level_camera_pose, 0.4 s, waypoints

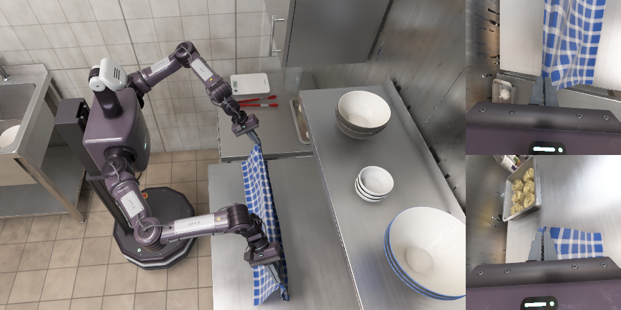R 130 1122 300, 44 61 -66, -84 54 -6, 2. L 88 1123 893, 54 81 -23, -84 54 -6, 2. Camera 2172, -1 81 59, 100 2 0
R533781325544561434416554494002 L522781473554581477416554494002

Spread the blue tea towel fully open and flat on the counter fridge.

R535770323550552431427569500000 L533770471565570471426567495001
